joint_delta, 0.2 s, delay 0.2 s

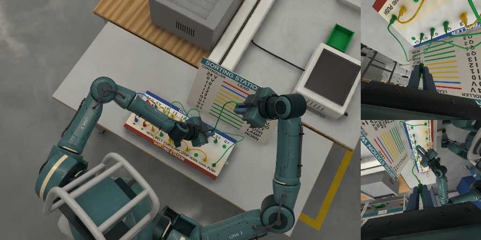R joints 121 39 -88 66 132 -100 -49, 500 -182 555, 0 52 -86, -100 0 0, 10. L joints 97 7 -113 98 51 -43 70, 484 -127 213, 48 -47 -74, 71 71 0, 11. Torso joints 476. Base. Camera 127 -173 1511, 25 13 -96, 49 -87 1

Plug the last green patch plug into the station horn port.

R493509501516497508501490 L500504500508496497504489
